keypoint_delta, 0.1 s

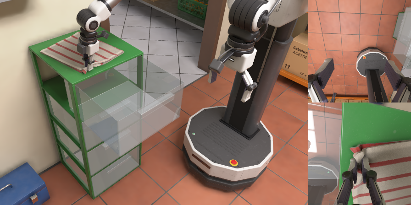R -251 678 1015, -12 99 9, -80 -15 57, 8. L 220 468 605, 0 100 0, -69 0 72, 96. Camera 1580, 3 65 76, 100 -4 0

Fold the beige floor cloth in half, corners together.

R499497501496499502503500497 L500500500
